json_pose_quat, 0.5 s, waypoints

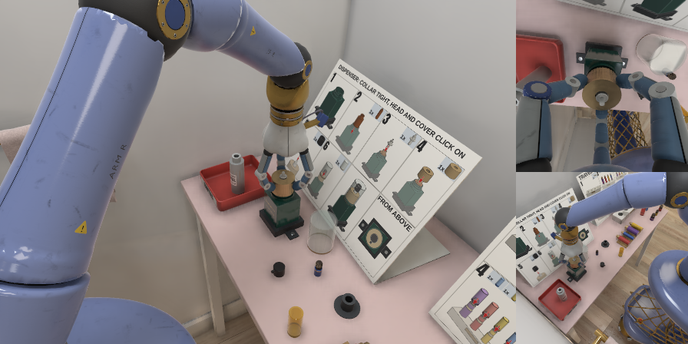R 470 340 123, -1 0 -100, -27 -96 0, 41, tips 0 -29 145, 25 14 146, -24 13 145. Base. Camera 223 -201 641, 26 72 -64, 94 -34 -1
{"arm": {"position": [0.470, 0.340, 0.123], "rotation": [0.001, -0.990, 0.138, 0.003], "gripper": 0.041, "thumb": [0.000, -0.029, 0.145], "index": [0.025, 0.014, 0.146], "middle": [-0.024, 0.013, 0.145]}, "base": [0.000, 0.000, 0.000]}

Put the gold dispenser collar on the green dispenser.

{"arm": {"position": [0.471, 0.340, 0.123], "rotation": [0.001, -0.976, 0.217, 0.000], "gripper": 0.044, "thumb": [0.000, -0.031, 0.146], "index": [0.026, 0.016, 0.146], "middle": [-0.026, 0.014, 0.146]}}
